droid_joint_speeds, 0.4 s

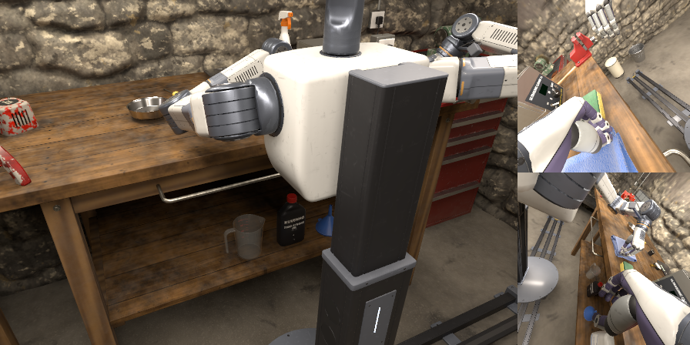R joints 80 137 -70 135 136 -76 -63, 198 -394 1095, 0 -2 -100, 50 87 -1, 30, tips 15 24 125, 21 70 126, 4 69 125, -13 70 121, -28 72 109. L joints 70 8 -67 105 76 -78 -1, 392 -144 1041, -1 1 -100, 3 100 1, 0, tips 15 -38 125, 22 -50 126, 4 -49 126, -12 -47 122, -28 -49 109. Torso joints 718. Base. Camera -576 454 1477, 79 -35 -50, -41 -91 -2

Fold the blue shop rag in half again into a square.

[0.00, 0.00, 0.00, 0.00, 0.00, 0.00, 0.00, 0.69, 0.000, 0.000, 0.000, 0.000, 0.000, 0.000, 0.000, 0.000, 0.000, 0.000, 0.000, 0.000, 0.000, 0.000, 0.000, 0.02, -0.03, -0.02, -0.03, -0.01, -0.02, 0.01, 1.00, 0.000, 0.000, 0.000, 0.000, 0.000, 0.000, 0.000, 0.000, 0.000, 0.000, 0.000, 0.000, 0.000, 0.000, 0.000, 0.000, 0.000, 0.000, 0.000]
